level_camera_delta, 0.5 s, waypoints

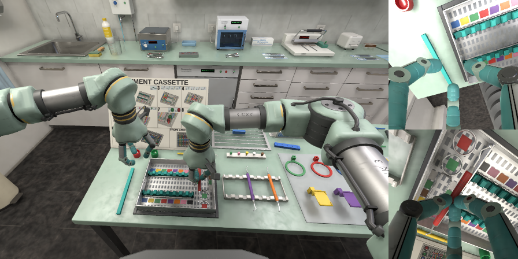R 15 506 352, 1 100 0, -100 1 5, 3, tips 0 -11 147, 6 6 147, -6 6 147. L -184 437 384, 0 100 -1, 99 0 14, 36, tips 0 26 147, 23 -13 147, -23 -13 146. Base. Head 0 40. Camera 571, 0 65 76, 100 0 0

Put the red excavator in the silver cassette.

R412501505500500500497t500506497i494494496m506494496 L500500500500500500499t500501500i500500500m500500500 B500500500
